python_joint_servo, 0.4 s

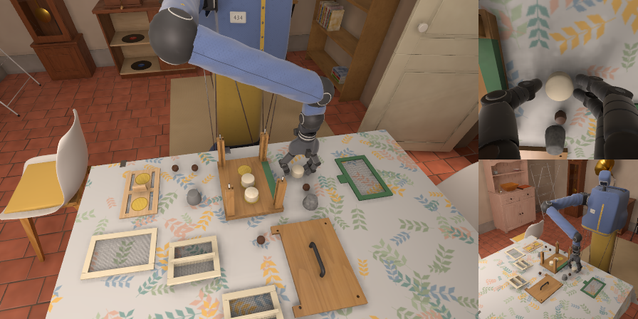R joints 96 8 -114 101 -67 1 91, 683 111 26, 0 0 -100, -1 100 0, 60, tips 0 -42 176, 15 41 178, -15 40 178. Torso joints 669. Base. Camera 1288 -224 785, -67 11 -73, 16 99 0
arm.servo_j([1.679, 0.140, -1.987, 1.761, -1.163, 0.014, 1.593])
arm.gripper.move(0.060)
arm.move_thumb(0.000, -0.042, 0.176)
arm.move_index(0.015, 0.041, 0.178)
arm.move_middle(-0.015, 0.040, 0.178)
torso.move(0.669)
base.move(0.000, 0.000, 0.000)

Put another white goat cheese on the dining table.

arm.servo_j([1.725, 0.164, -1.967, 1.796, -1.182, 0.051, 1.601])
arm.gripper.move(0.061)
arm.move_thumb(0.000, -0.043, 0.176)
arm.move_middle(-0.015, 0.041, 0.178)
